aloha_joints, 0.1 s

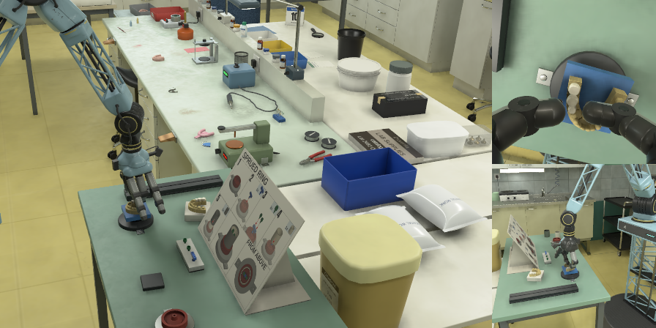R joints -13 36 -22 122 34 26 59, 606 -38 926, 3 3 -100, -7 -100 -3, 15, tips 0 -20 158, 30 124 157, 0 18 160, -30 124 157. Torso joints 581. Camera -193 -1585 1974, 55 69 -47, 79 -61 3
[-0.234, 0.635, -0.379, 2.134, 0.599, 0.453, 1.024, 0.10, 0.000, -0.020, 0.158, 0.030, 0.124, 0.157, 0.000, 0.018, 0.160, -0.030, 0.124, 0.157, 0.581]

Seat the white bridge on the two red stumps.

[-0.267, 0.596, -0.419, 2.134, 0.567, 0.496, 1.056, 0.10, 0.000, -0.020, 0.158, 0.030, 0.125, 0.158, 0.000, 0.018, 0.160, -0.030, 0.124, 0.157, 0.581]
